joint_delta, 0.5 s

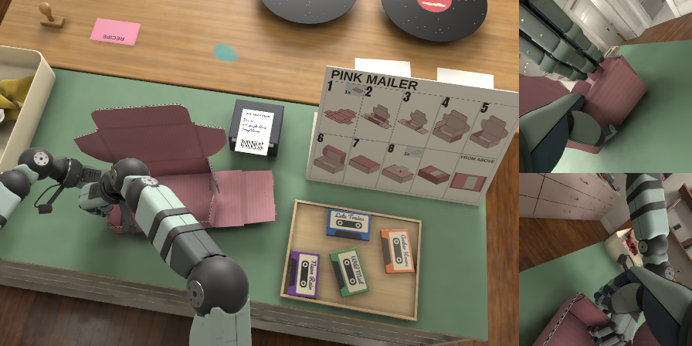R joints 120 3 46 70 8 -44 -75, 545 70 103, 0 0 -100, 3 100 0, 0, tips 11 38 104, 18 42 105, 3 42 105, -10 43 102. L joints 98 18 45 49 -7 -62 -91, 609 70 20, -2 -25 -97, 3 97 -25, 4, tips 14 -32 103, 17 -49 105, 4 -48 104, -10 -48 100. Torso joints 618. Base. Camera 224 -263 1100, 38 0 -92, 1 -100 1

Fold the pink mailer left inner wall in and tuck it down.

R502503501514504516508500t502506498i499494497m500497498r500500500 L504483480490500476489496t502471484i499521490m500509495r500502499 B500500500
